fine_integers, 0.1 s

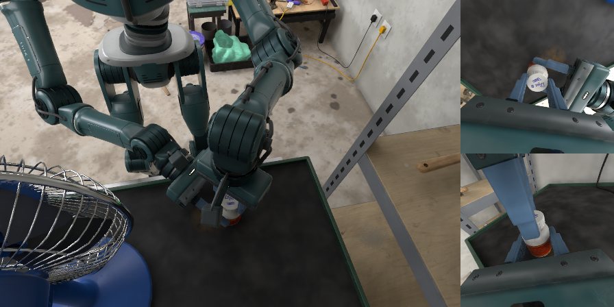R 592 151 994, 69 65 -30, 69 -73 0, 44. L 589 151 1039, 0 0 -100, -72 -69 0, 38. Camera 787 93 1531, -51 13 -85, 20 98 3
59223,15145,99392,-20758,-8250,-15200,4431,58926,15059,103911,28905,-12289,-2,3786

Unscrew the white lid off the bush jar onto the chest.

59331,15152,99256,-20810,-8238,-15119,3200,58761,15217,104811,28797,-12540,-2,2510
